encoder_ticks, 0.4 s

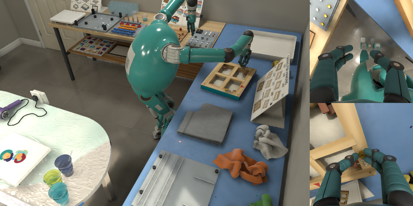R joints 102 40 -68 64 -95 91 -163, 619 -120 865, 0 -1 -100, 88 48 -1, 11, tips 0 -14 146, 12 13 147, -12 14 147. L joints 122 71 -57 136 -56 97 7, 293 138 1052, 0 1 -100, -1 -100 -1, 40, tips 0 29 146, 12 -28 147, -12 -28 147. Torso joints 414. Base. Camera -265 -1660 2027, 9 74 -67, 98 -19 -7
3212,2506,1272,2778,969,3088,189,11,0,-14,146,12,13,147,-12,14,147,3439,2854,1399,3596,1410,3150,2130,40,0,29,146,12,-28,147,-12,-28,147,414,0,0,2048

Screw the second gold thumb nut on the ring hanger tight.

3212,2506,1272,2778,970,3088,190,0,0,-7,146,12,5,147,-12,7,147,3439,2854,1399,3596,1410,3150,2131,40,0,29,146,12,-28,147,-12,-28,147,414,0,0,2048
